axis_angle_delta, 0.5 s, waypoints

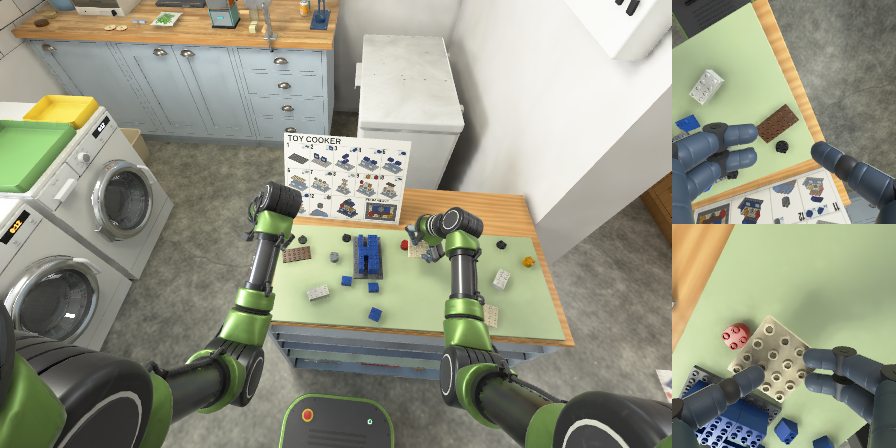R 600 -215 90, 0 -1 -100, -74 -67 0, 32, tips 0 -25 129, 12 24 131, -12 24 131. L 543 226 185, 0 0 -100, 49 87 0, 44, tips 0 31 129, 12 -30 130, -12 -30 131. Base. Camera 106 6 932, 56 5 -83, 9 -100 0

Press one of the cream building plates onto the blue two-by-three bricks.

right position: 1.8 11.2 0.1; rotation: 0.12 -0.03 0.99 4.1; gripper: 1.7; thumb: 0.0 0.4 -0.1; index: 0.0 -0.3 -0.1; middle: 0.0 -0.3 -0.1
left position: 0.0 0.0 0.0; gripper: 4.4; thumb: 0.0 0.0 0.0; index: 0.0 0.0 0.0; middle: 0.0 0.0 0.0
base: 0.0 0.0 0.0
